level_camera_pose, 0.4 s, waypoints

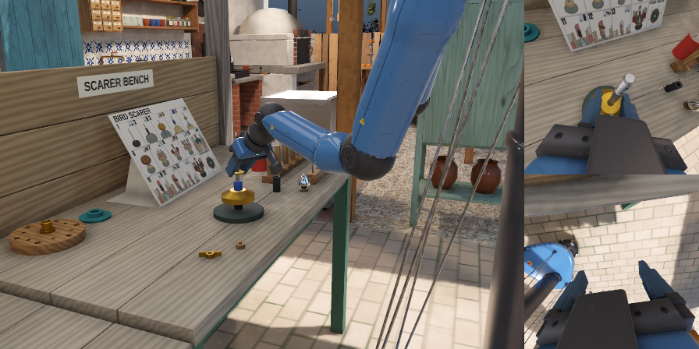R 418 338 1641, 0 100 0, 34 0 94, 94. L -73 335 1232, -41 71 58, 81 0 58, 34. Base. Camera 464, 0 27 96, 100 2 0
R605585660500600500534500594094 L482584558459571558581500558034 B500500500

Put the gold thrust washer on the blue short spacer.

L482587558458570557581500559026
